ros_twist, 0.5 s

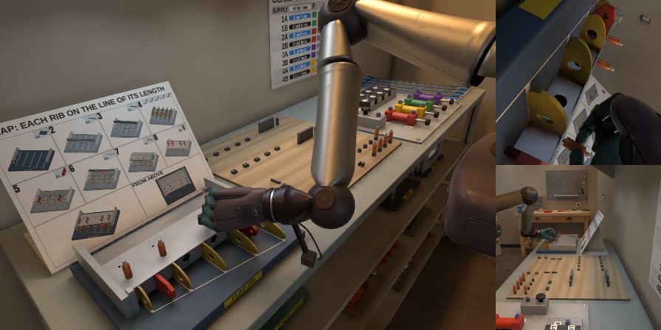R 510 264 83, 94 -25 -25, 26 97 1, 0, tips 18 35 106, 19 55 108, 7 45 65, -10 42 58, -22 41 53. Base. Camera 76 590 444, 63 -62 -46, -72 -69 -7

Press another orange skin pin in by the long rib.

twist: {linear: {x: 0.000, y: 0.002, z: -0.004}, angular: {x: 0.00, y: 0.00, z: 0.00}}
gripper: {position: 0.000}
thumb: {thumb_x: 0.000, thumb_y: 0.000, thumb_z: 0.000}
index: {index_x: -0.001, index_y: -0.003, index_z: -0.002}
middle: {middle_x: 0.000, middle_y: 0.000, middle_z: 0.000}
ring: {ring_x: 0.000, ring_y: 0.000, ring_z: 0.000}
little: {little_x: -0.001, little_y: 0.002, little_z: -0.001}
cmd_vel: {linear: {x: 0.000, y: 0.000}, angular: {z: 0.000}}
